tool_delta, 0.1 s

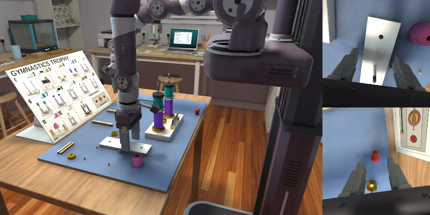R -207 395 1107, 0 100 0, -94 0 34, 42. L -106 432 690, 0 100 0, -33 0 -95, 68. Base. Camera 471, 0 40 92, 100 0 0

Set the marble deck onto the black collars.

R500500500 L500500506500500500500 B500500500
